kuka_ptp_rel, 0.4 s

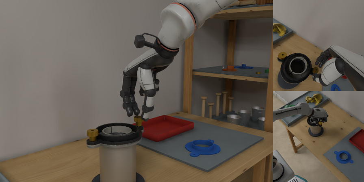R joints -9 -4 120 -26 32 20, 601 70 202, 3 0 -100, 100 -9 3, 34, tips 21 38 177, 33 94 178, 9 94 178, -14 57 93, -30 55 84. Torso joints 505. Base. Camera 27 574 404, 74 -64 -18, -65 -76 0

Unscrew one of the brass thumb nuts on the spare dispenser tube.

PTP_REL {A1 -8.23, A2 4.06, A3 -4.30, A4 -26.86, A5 20.49, A6 37.87}
GRIP(33.6)
